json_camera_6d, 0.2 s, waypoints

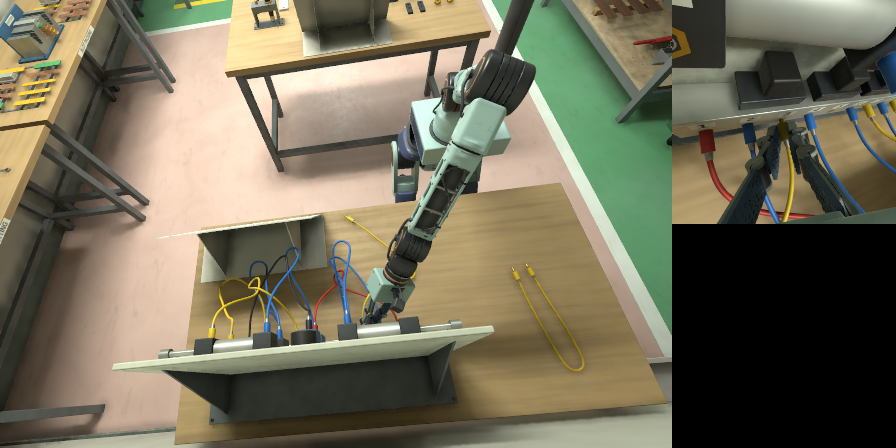R 85 275 853, -32 82 48, -92 -13 -38, 13. Base. Camera 967, -11 -45 -89
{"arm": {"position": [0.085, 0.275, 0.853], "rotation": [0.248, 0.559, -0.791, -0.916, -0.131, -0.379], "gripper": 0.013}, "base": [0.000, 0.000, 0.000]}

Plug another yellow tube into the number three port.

{"arm": {"position": [0.088, 0.289, 0.842], "rotation": [0.253, 0.550, -0.796, -0.915, -0.131, -0.381], "gripper": 0.000}, "base": [0.000, 0.000, 0.000]}
